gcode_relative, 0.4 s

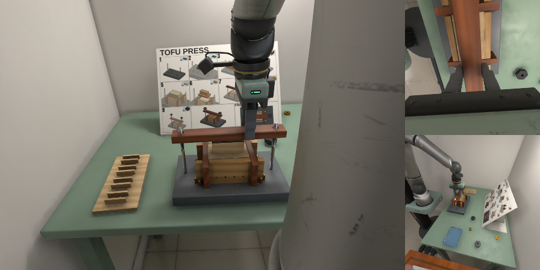R 421 -10 906, 0 0 -100, 100 -1 0, 33. Base. Camera -23 82 1156, 87 2 -50, -1 -100 -6

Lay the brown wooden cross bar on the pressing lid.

G91 G1 X-0.2 Y-0.1 Z-6.6 A0.0 B0.0 C0.0 S1.1
